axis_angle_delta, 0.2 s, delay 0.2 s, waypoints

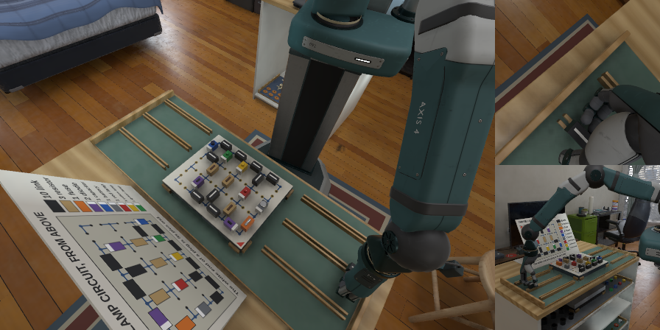R 557 273 44, -59 10 -80, 79 -14 -60, 26, tips 15 36 125, 23 75 98, 5 78 104. Base. Camera 785 68 599, -53 -20 -83, -43 90 5

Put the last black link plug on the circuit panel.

position: -0.2 0.1 -0.1; rotation: 0.05 -0.37 0.93 0.7; gripper: 2.6; thumb: 0.0 0.0 0.0; index: 0.0 0.0 0.0; middle: 0.0 -0.1 0.0
base: 0.0 0.0 0.0
